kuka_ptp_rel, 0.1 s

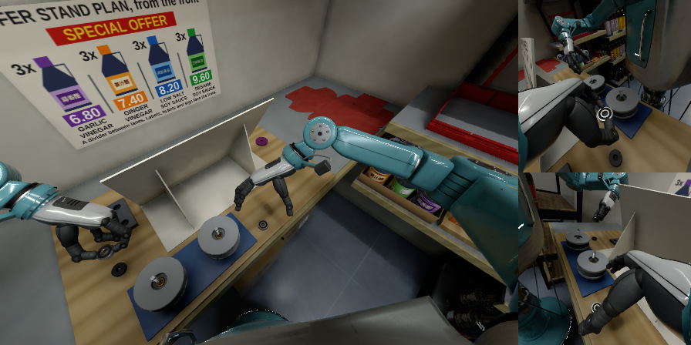R joints 64 41 -67 106 102 -67 -9, 363 -63 113, -45 13 -88, 29 96 0, 96, tips 15 -17 121, 21 111 121, 4 111 123. L joints 32 65 -27 112 115 -90 -34, 301 264 134, -47 -9 -88, -18 98 0, 14, tips 18 -26 107, 17 -66 108, 6 -45 63. Torso joints 352. Base. Camera 130 -13 525, 65 -11 -75, -16 -99 0

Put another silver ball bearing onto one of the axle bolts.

L: PTP_REL {A1 -0.50, A2 -0.58, A3 -0.53, A4 3.42, A5 -0.98, A6 1.81, A7 2.65}
L: GRIP(0.0)
L: SET_thumb({thumb_x -0.1, thumb_y 1.4, thumb_z -0.1})
